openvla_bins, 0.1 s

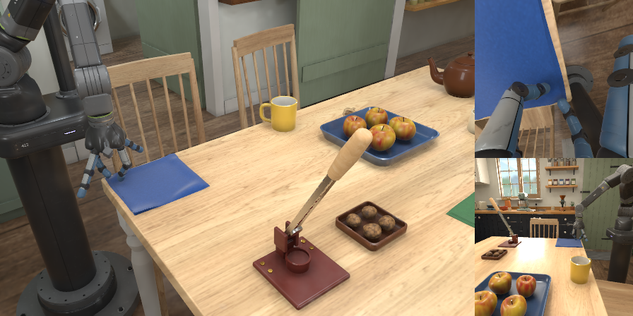R -319 43 1096, 4 86 51, -90 -19 39, 24, tips 0 -20 147, 114 0 130, 0 20 147, -114 0 129. Camera 603, -4 -86 -51

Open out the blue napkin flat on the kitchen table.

129 128 128 128 128 128 26 128 128 128 128 128 128 128 127 128 128 128 128
